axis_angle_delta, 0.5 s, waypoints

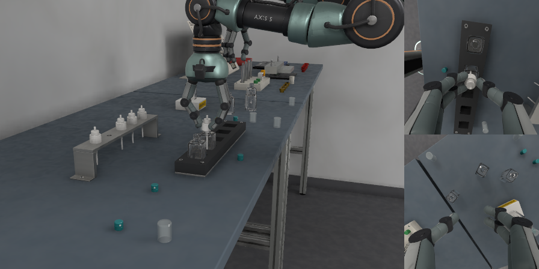R 557 -331 1013, 0 0 -100, 31 95 0, 45, tips 0 -32 145, 12 30 146, -12 30 147. L 407 216 934, 0 0 -100, 98 21 0, 13, tips 0 16 145, 12 -14 147, -12 -14 147. Base. Camera 20 1018 1164, 43 -86 -28, -90 -44 0

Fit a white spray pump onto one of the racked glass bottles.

right position: 0.0 0.0 0.0; gripper: 4.5; thumb: 0.0 0.0 0.0; index: 0.0 -0.1 0.0; middle: 0.0 0.0 0.0
left position: 0.0 0.1 -0.1; rotation: 0.01 0.02 1.00 8.6; gripper: 2.3; thumb: 0.0 0.5 0.0; index: 0.0 -0.5 0.0; middle: 0.0 -0.5 0.0
base: 0.0 0.0 0.0
